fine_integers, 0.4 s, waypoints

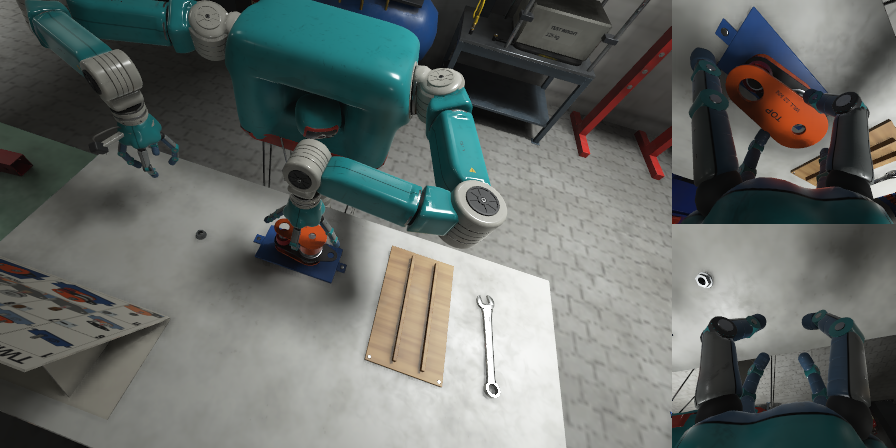R 330 -301 134, 0 0 -100, -85 -53 0, 55, tips 0 -34 123, 34 0 123, 0 35 123, -34 0 123. L 367 79 103, 0 0 -100, -100 2 0, 55, tips 0 36 123, 85 0 117, 0 -33 123, -80 0 120. Base. Camera 731 187 703, -57 -6 -82, -29 95 13
32998,-30111,13382,27404,-15270,-17,5531,0,-3419,12301,3426,0,12291,0,3451,12312,-3432,0,12287,36687,7905,10263,22022,-22380,-34,5541,0,3572,12291,8505,0,11750,0,-3308,12288,-8040,0,11998,0,0,0

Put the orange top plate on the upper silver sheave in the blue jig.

32992,-30108,13384,27541,-15132,29,5564,0,-3403,12298,3436,0,12285,0,3373,12342,-3369,0,12273,36770,7788,9460,22012,-22384,-22,4079,0,2118,11899,8489,0,11794,0,-1287,11639,-8008,0,12016,1,-3,9
